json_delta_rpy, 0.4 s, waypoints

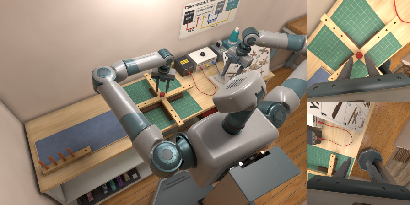R 407 -352 249, -3 14 -99, -97 -25 0, 60. L 555 -6 140, 0 0 -100, -53 -85 0, 45. Base. Camera -155 410 1101, 54 -27 -80, -42 -90 3

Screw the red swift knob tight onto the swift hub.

{"right": {"position": {"x": -0.2, "y": 0.4, "z": 0.1}}, "left": {"position": {"x": -21.3, "y": 92.1, "z": 6.9}, "rotation": {"roll": -0.3, "pitch": -0.2, "yaw": 6.0}, "grip": 0.33}, "base": {"forward": 0.0, "left": -0.1, "turn_left": 0.0}}
